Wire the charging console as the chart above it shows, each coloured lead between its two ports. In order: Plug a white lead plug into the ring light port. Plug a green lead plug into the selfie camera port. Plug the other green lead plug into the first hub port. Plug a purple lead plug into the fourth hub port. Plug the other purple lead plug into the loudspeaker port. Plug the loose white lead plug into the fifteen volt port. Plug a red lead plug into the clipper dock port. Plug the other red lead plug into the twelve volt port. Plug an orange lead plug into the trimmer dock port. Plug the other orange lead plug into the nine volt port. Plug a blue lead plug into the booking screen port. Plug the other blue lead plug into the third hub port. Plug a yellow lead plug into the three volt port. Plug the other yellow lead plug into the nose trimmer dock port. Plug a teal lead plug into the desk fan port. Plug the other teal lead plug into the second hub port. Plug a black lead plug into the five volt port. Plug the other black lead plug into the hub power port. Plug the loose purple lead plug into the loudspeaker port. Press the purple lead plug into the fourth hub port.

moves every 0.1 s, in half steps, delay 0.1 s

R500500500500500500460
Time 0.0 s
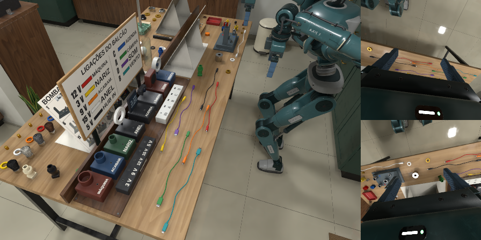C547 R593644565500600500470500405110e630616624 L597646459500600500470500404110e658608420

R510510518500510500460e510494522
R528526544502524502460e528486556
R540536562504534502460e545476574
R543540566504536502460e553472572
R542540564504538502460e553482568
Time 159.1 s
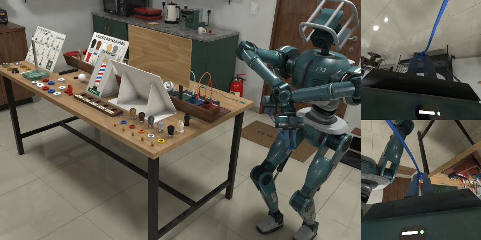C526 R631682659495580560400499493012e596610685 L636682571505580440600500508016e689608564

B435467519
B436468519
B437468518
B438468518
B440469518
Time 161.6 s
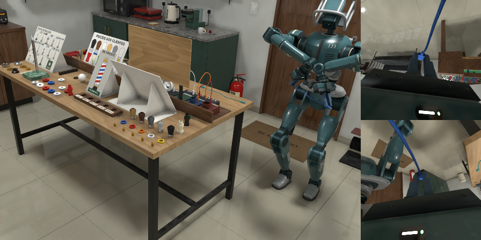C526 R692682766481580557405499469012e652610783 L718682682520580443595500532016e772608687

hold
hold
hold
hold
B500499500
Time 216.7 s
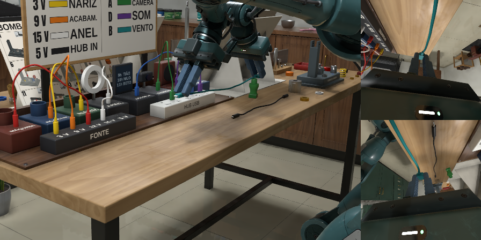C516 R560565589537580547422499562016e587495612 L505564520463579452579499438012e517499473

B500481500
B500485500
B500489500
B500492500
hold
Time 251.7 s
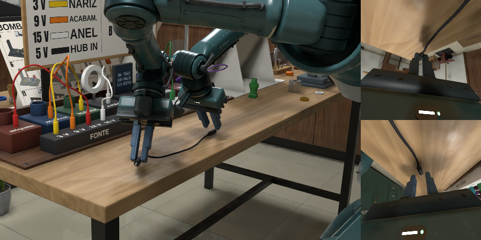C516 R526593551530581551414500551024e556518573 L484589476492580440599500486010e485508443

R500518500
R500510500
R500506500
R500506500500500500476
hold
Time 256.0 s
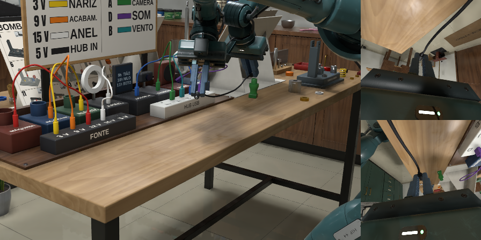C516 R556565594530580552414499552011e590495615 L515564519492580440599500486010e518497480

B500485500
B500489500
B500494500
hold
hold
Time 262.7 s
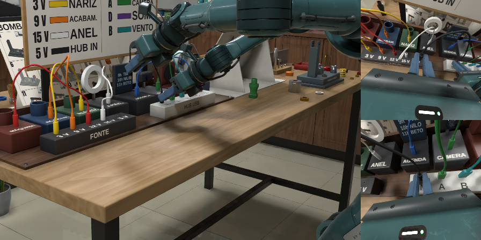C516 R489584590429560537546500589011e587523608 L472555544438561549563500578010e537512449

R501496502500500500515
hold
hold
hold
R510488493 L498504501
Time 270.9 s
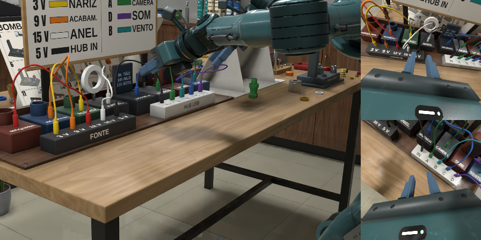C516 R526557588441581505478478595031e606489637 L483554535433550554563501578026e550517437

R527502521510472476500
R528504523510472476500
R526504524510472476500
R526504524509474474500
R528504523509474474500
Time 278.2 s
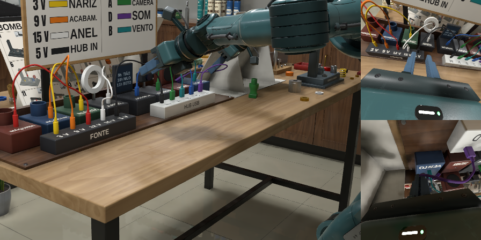C516 R528576660438575524464500407002e629504661 L483554535433550554563501578026e550516437

R554484484499506496500
R551484483498506494500
R552484478496508495500e531476506
R555484475497512497500
R554482472499514496500
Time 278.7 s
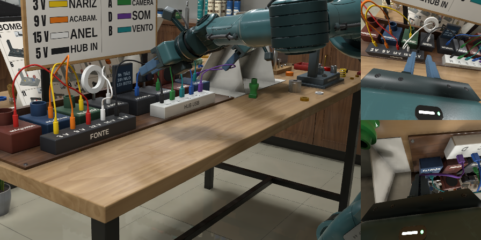C516 R541572656441577526459499409002e638499664 L483554535433550554563501578026e550516437

R550480471498518494500
R543482469496524495500
R537484468494530495500
R528484467494534493500
R523486466496536493500
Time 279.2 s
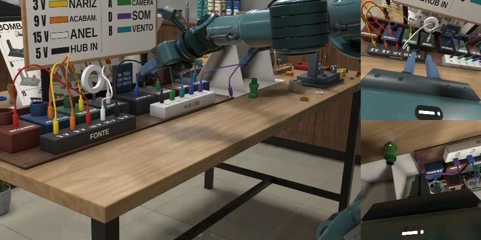C516 R554567648450580535441499419002e641495664 L483554535433550554563501578026e550517437

R522488469496536495500
R523488470496532495500
R516490477497524497500
R510494485497516497500
R504498493498508499500
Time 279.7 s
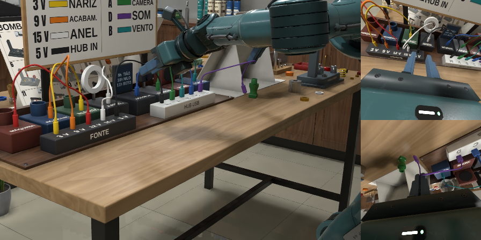C516 R560563640466583544420499440002e633492660 L483554535433550554563501578026e550517437

R503500497
R501500498500502500500
hold
R500500500
hold
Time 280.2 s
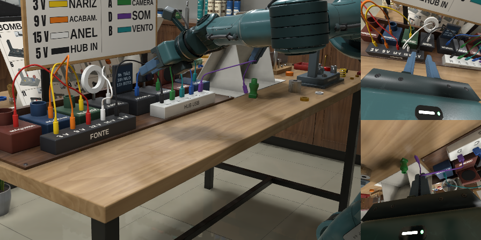C516 R561563638469584545417499444002e631491659 L483554535433550554563501578026e550517437

hold
hold
hold
hold
hold
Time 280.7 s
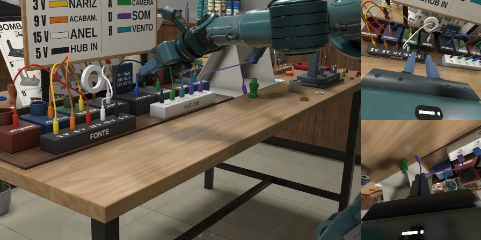C516 R561563638469584545417499444002e632491659 L483554535433550554563501578026e550517437

hold
hold
hold
hold
hold
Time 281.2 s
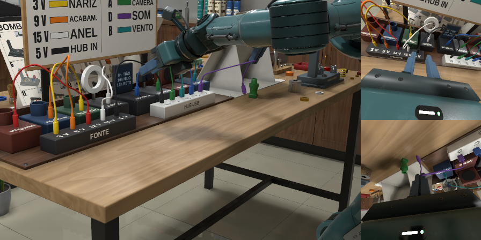C516 R561563638469584545417499444002e632491659 L483554535433550554563501578026e550517437

hold
hold
hold
hold
hold
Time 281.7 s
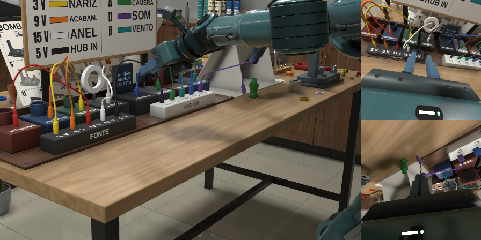C516 R561563638469584545417499444002e632491659 L483554535433550554563501578026e550517437

hold
hold
hold
hold
hold
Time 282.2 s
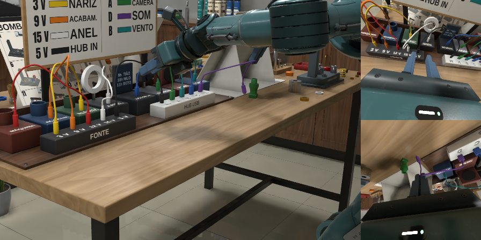C516 R561563638469584545417499444002e632491659 L483554535433550554563501578026e550517437

hold
hold
hold
hold
hold
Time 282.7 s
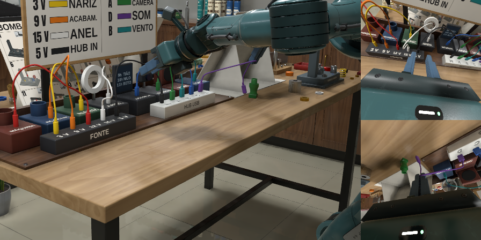C516 R561563638469584545417499444002e632491659 L483554535433550554563501578026e550517437

hold
R500500500500502500500
R501500496500514500500
R501500489500528500500e465492479
R500500487502534499500
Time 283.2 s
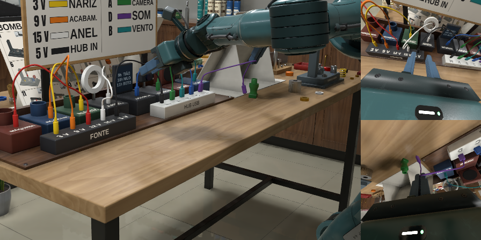C516 R561563638471584546415499447002e630491658 L483554535433550554563501578026e550517437

R502500487502536499500
R502500487500536500500
R500500487500536500500
R500500485502536499500
R500502485502534499500
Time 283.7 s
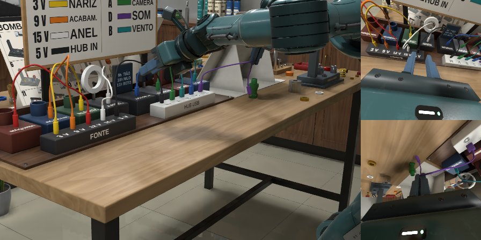C516 R561563635488583554402500478002e620491652 L483554535433550554563501578026e550516437

R496508487502530501500
R492516486502526501500
R485528484504518501500
R478538483506510500500
R478542483508508500500
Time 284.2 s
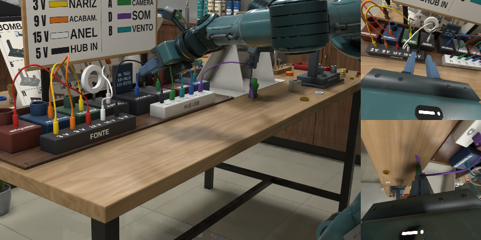C516 R559567630502582557400499505002e610495645 L483554535433550554563501578026e550516437

R480544483510508499500
R485546486510508499500
R488548487508508500500
R494548485508510500500
R500548485508512500500
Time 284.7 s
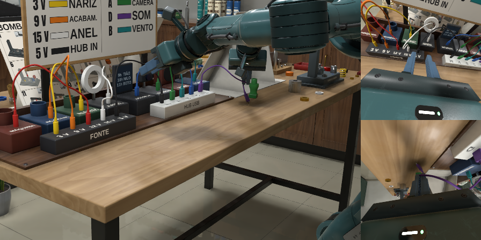C516 R555579626508577564401500513002e600504636 L483554535433550554563501578026e550516437

R509544489508516498500
R519540494506520498500
R529534498504524499500
R533530499502524499500
R525522499500518500500
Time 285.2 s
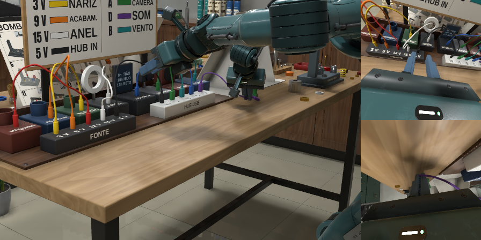C516 R558590624520572566404500529002e596513631 L483554535433550554563501578026e550516437

R515512500500512500500
R508506500
R504502499500502500500
R502502499
hold
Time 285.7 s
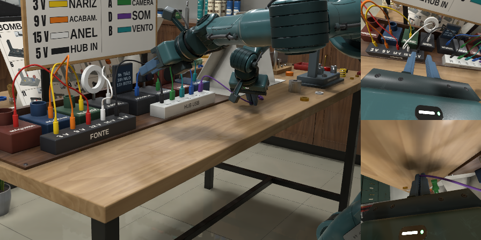C516 R562594624526572564408499539002e596516631 L483554535433550554563501578026e550516437

R500500500
hold
R500500500500500500528
hold
hold
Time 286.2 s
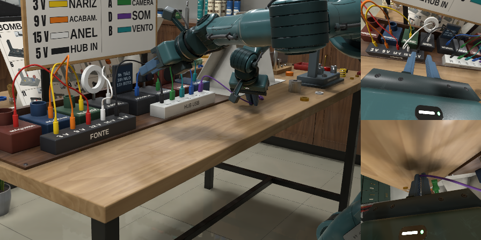C516 R562594624527572564408499539010e596516631 L483554535433550554563501578026e550516437

hold
hold
hold
R500494500
R500474500
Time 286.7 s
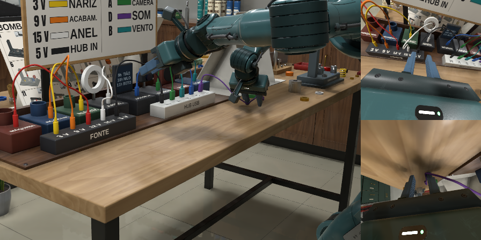C516 R562594624527572564408499539030e596516631 L483554535433550554563501578026e550516437

R501452504
R506450513494502502500
R513458523489504505500
R522474539482506509500
R528484552474508512500
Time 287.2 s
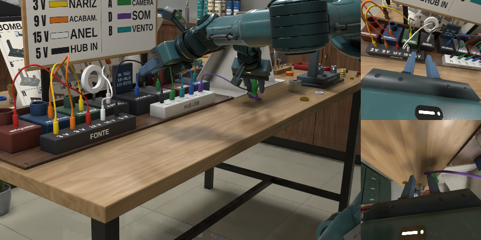C516 R564583627525576559409499540030e600509637 L483554535433550554563501578026e550516437

R533492561471510515500
R535494563471510515500
R534494561473510514500
R532494553474508512500
R524496539481506508500
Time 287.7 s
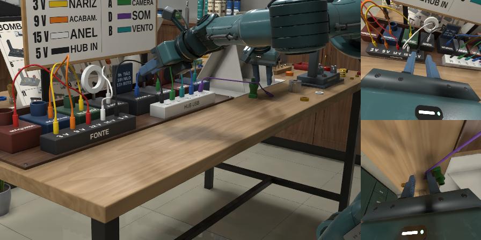C516 R572581643518592535412498548031e622505657 L483554535433550554563501578026e550516437

R518500526489504505500
R513502515494504502500
R504500507
hold
R500500500
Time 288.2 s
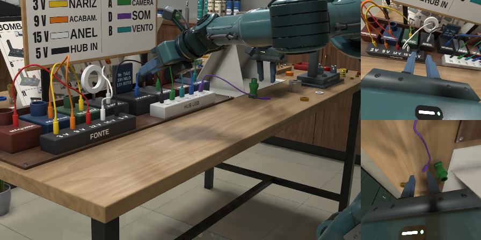C516 R576580648515595527414499551030e632505663 L483554535433550554563501578026e550516437

hold
hold
hold
hold
R499504502505514503494e493494496
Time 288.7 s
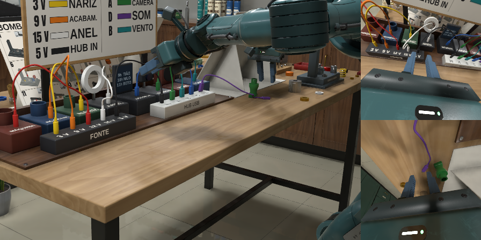C516 R576580648515595527414499551030e632505663 L483554535433550554563501578026e550516437

R498508507510528505500
R498512509514532504500
R500514506514534504500
R498512507514534504500
R498510507514534504500
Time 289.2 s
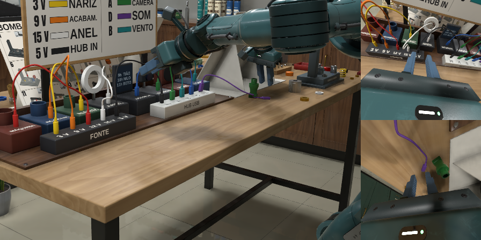C516 R575583650519593532430490571024e629506661 L483554535433550554563501578026e550516437

R498510507514532504500
R498510507514532504500
R500510506512532505500
R500510506512530505500
R501508504509522502500
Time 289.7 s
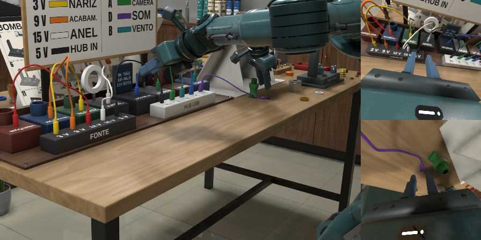C516 R575586652526589536456478587024e625508659 L483554535433550554563501578026e550516437

R501504502504512501500
R501502502502506501500
hold
hold
R498500501500500500500
hold
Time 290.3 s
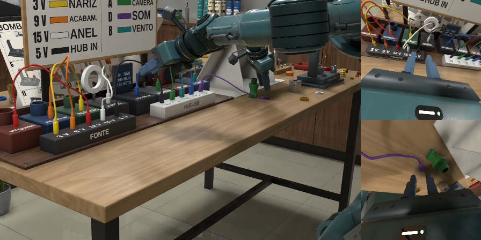C516 R575587652529588537464474590024e623509659 L483554535433550554563501578026e550516437

R499500498
R502502499
R504516507500502500500
R508530514500504500500
R509534516500504500500
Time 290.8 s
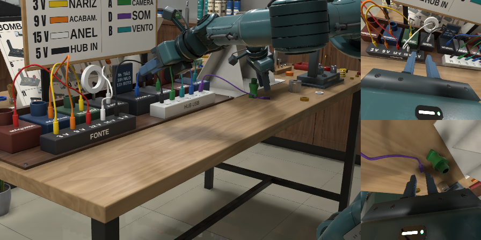C516 R575588653529588537465474590024e623510659 L483554535433550554563501578026e550516437

R508532514502504499500
R507526510
R507520508
R506514507
R503508503
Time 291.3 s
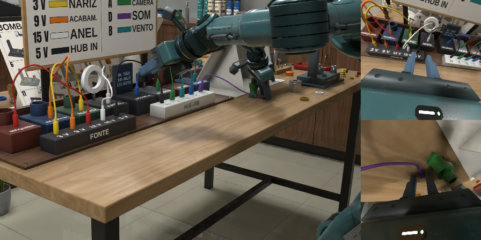C516 R577596656530588537467473591024e624514659 L483554535433550554563501578026e550516437

R502508501
R502508501500500500476
hold
hold
hold
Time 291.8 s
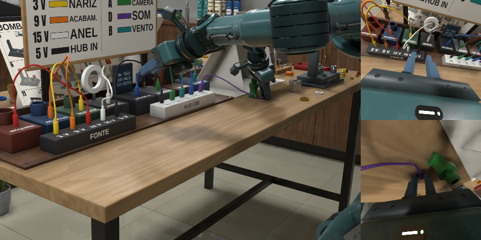C516 R578596656530588536467474591014e624514659 L483554535433550554563501578026e550516437

hold
hold
hold
hold
R498480494
R497456482501500502500
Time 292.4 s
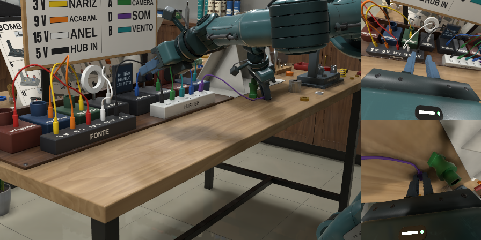C516 R578596656530588536467474591012e624514659 L483554535433550554563501578026e550516437

R494444473499500504500
R491450469500502508500e501466498
R485462471501506516500
R481470472500510523500
R480476475498512530500
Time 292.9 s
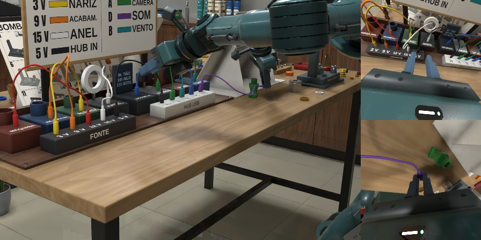C516 R575584649522591536472470591012e625507660 L483554535433550554563501578026e550517437

R480478475499512534500
R480478475500512535500
R479480473499512534500
R480480475499512534500
R480480475501510533500
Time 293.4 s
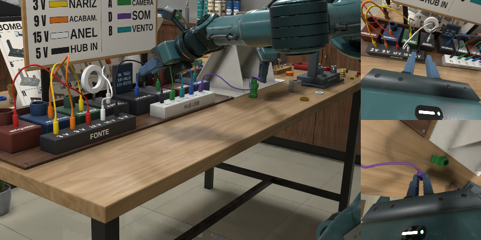C516 R569578642497594534493466594012e631504662 L483554535433550554563501578026e550517437

R482480474499510534500
R479480473499512534500
R478482473499512534500
R478484473501512533500
R472488475502512535500
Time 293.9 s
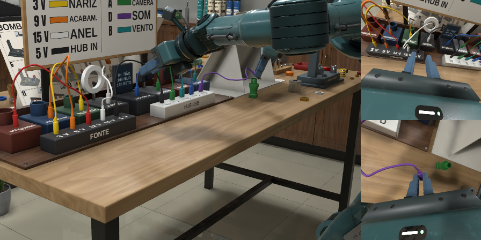C516 R564572635472589536514467593012e634504663 L483554535433550554563501578026e550517437

R465494473500512535500
R461500472499512534500e474510491
R459502473501512533500e467516487
R459502473501512533500e464524485
R458502471499512534500e464530483
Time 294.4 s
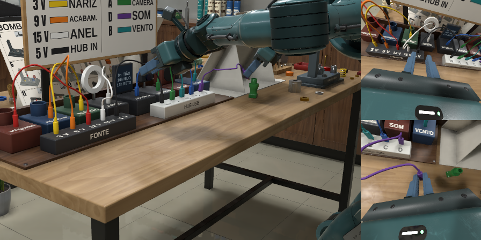C516 R554571627450576541535474590012e628507661 L483554535433550554563501578026e550517437

R458502471500510535500e463530482
R458504471502510535500
R456502471502512535500
R457504473499512534500
R459504473499510532500
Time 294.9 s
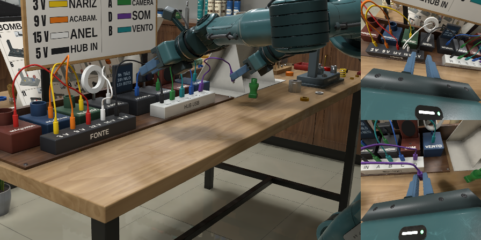C516 R542572619433557548551488585012e617516655 L483554535433550554563501578026e550516437

R465504473500510529500e461526466
R475502480500508523500e466504470
R484500488500504515500e474488476
R492500494500502506500e483484484
R497500497501502502500
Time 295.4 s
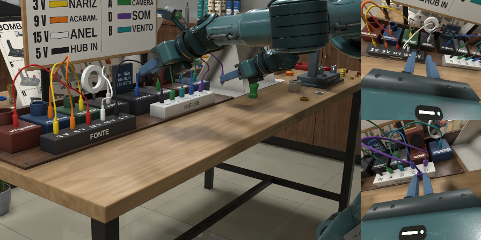C516 R535573614426542552558500582012e608520647 L483554535433550554563501578026e550516437

hold
hold
hold
hold
R482508509
R464514519e494500493
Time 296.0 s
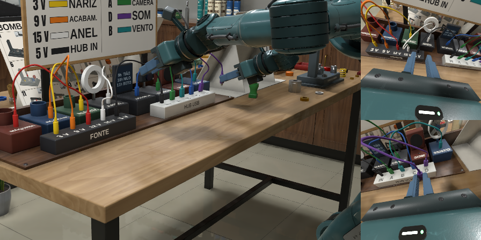C516 R534573614426542553558500581012e607519646 L483554535433550554563501578026e550517437

R458514521e491490492
R462508519e488478489
R465504523e491480492
R467502524
R467500522
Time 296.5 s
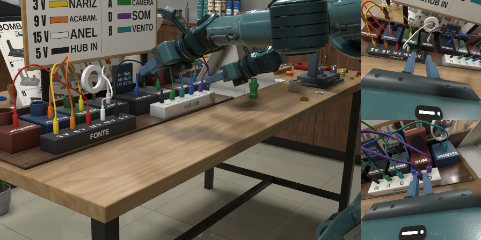C516 R524576620426542553558500581012e605517644 L483554535433550554563501578026e550517437

R467498522
R469500522
R469500524
R467498524
R466498527e494498493
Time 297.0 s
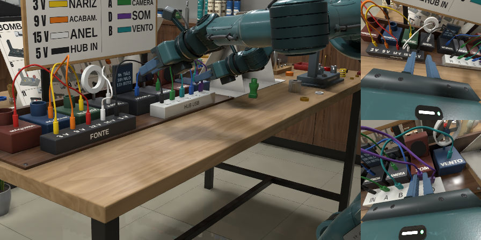C516 R515575626426542553558500581012e604517643 L483554535433550554563501578026e550517437

R466498527e496496495
R466498527e496500495
R466498527e493502492
R466500525
R467502524
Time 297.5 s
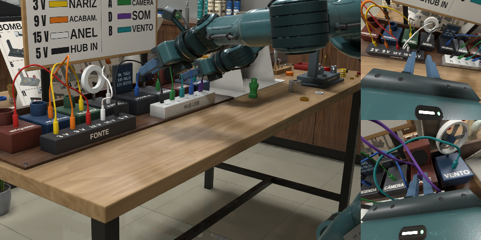C516 R505575633426542553558500581012e603518641 L483554535433550554563501578026e550516437

R473504521
R480502516
R488500510
R495500504
R496500501
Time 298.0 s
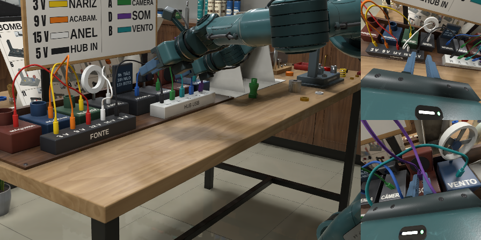C516 R500575637426542553558500581012e601519639 L483554535433550554563501578026e550516437

hold
R501500502
hold
hold
hold
hold
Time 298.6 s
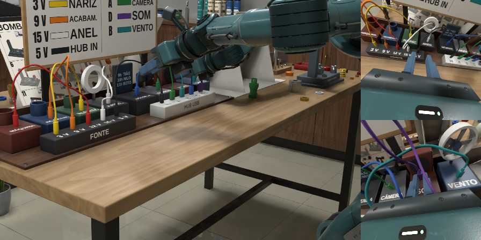C516 R499575638426542553558500581012e601520639 L483554535433550554563501578026e550516437

R502510501
R502518501
R502518501
R500512500
R500512500
R500514500498500501500
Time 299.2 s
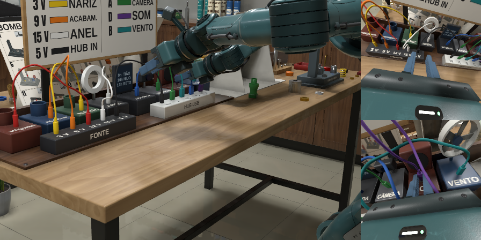C516 R500578638426542553558500581012e601522638 L483554535433550554563501578026e550516437

R502516499
R502522499
R503526497
R504528499
R504526499
